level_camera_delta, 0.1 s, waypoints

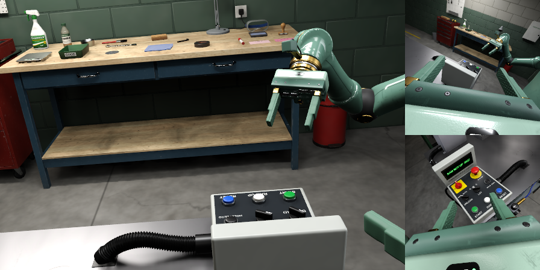R 153 341 796, -38 56 -74, -88 1 47, 70. L 193 235 328, -38 7 92, 92 -7 38, 110. Camera 1468, -3 41 91, 100 8 0

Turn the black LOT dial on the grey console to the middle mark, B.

R472524457503502499494 L500500500
